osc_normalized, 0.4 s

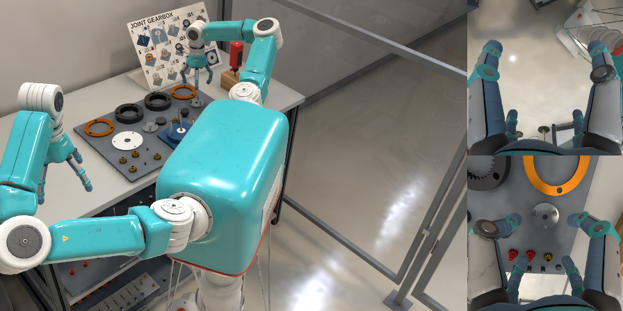R 352 -616 977, 0 0 -100, -93 -38 0, 78, tips 0 -47 123, 45 0 123, 0 45 123, -44 0 123. L 322 269 1206, 0 0 -100, 0 -100 0, 126, tips 0 73 123, 73 0 123, 0 -73 123, -73 0 123. Base. Camera -266 888 1947, 21 -74 -64, -94 -33 6

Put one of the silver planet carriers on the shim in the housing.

[-0.002, 0.002, -0.332, 0.000, 0.000, 0.000, -0.25, 0.000, 0.001, 0.006, 0.000, 0.000, 0.000, 0.000, 0.000, 0.000, 0.000, 0.000, 0.000, 0.000, 0.000, 0.000, 0.000, 0.000, 0.000, -1.00, 0.000, 0.000, 0.000, 0.000, 0.000, 0.000, 0.000, 0.000, 0.000, 0.000, 0.000, 0.000, 0.000, 0.000, 0.000]
